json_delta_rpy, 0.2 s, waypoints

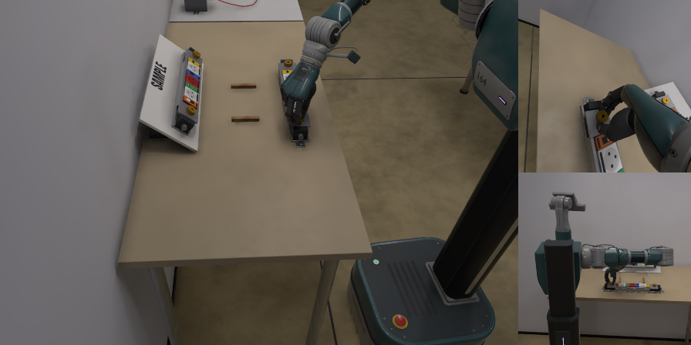R 420 -243 56, 0 0 -100, 70 72 0, 19, tips 13 30 124, 24 65 125, 6 63 125, -10 43 56, -22 42 51. Base. Camera 672 644 744, -11 -70 -70, -99 14 2

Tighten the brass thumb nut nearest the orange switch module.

{"arm": {"position": {"x": -1.9, "y": 0.7, "z": 1.6}, "rotation": {"roll": 0.1, "pitch": 0.0, "yaw": 4.5}, "grip": 0.22, "thumb": {"thumb_x": 1.0, "thumb_y": -1.0, "thumb_z": 0.0}, "index": {"index_x": -0.2, "index_y": 1.5, "index_z": -0.2}, "middle": {"middle_x": 0.1, "middle_y": 1.3, "middle_z": -0.1}, "ring": {"ring_x": -0.1, "ring_y": 0.2, "ring_z": -0.4}, "little": {"little_x": 0.7, "little_y": -0.9, "little_z": 0.8}}, "base": {"forward": 0.0, "left": 0.1, "turn_left": 0.0}}
